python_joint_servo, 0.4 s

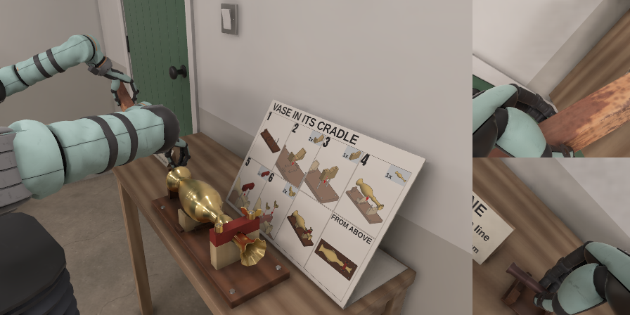R joints 95 11 -85 61 76 -87 121, 602 85 41, 2 6 -100, 97 -25 0, 6, tips 13 30 105, 17 48 106, 4 49 105. L joints 57 68 -25 94 95 -90 44, 597 329 193, 0 0 -100, -97 23 0, 31, tips 12 -17 105, 18 -61 105, 4 -62 105. Torso joints 204. Base. Camera 37 -696 522, 66 62 -44, 68 -73 0
right.servo_j([1.650, 0.186, -1.489, 1.071, 1.318, -1.513, 2.119])
right.gripper.move(0.006)
right.move_thumb(0.013, 0.030, 0.105)
right.move_index(0.017, 0.048, 0.106)
right.move_middle(0.004, 0.049, 0.105)
left.servo_j([1.003, 1.184, -0.434, 1.644, 1.665, -1.572, 0.770])
left.gripper.move(0.031)
left.move_thumb(0.012, -0.017, 0.105)
left.move_index(0.018, -0.061, 0.105)
left.move_middle(0.004, -0.062, 0.105)
torso.move(0.204)
base.move(0.000, 0.000, 0.000)

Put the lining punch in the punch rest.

right.servo_j([1.601, 0.229, -1.495, 1.137, 1.227, -1.432, 2.201])
right.gripper.move(0.000)
right.move_thumb(0.014, 0.042, 0.100)
right.move_index(0.017, 0.040, 0.102)
right.move_middle(0.004, 0.044, 0.104)
left.servo_j([1.003, 1.186, -0.433, 1.645, 1.667, -1.573, 0.770])
left.gripper.move(0.016)
left.move_thumb(0.016, -0.047, 0.095)
left.move_index(0.017, -0.042, 0.100)
left.move_middle(0.004, -0.052, 0.102)
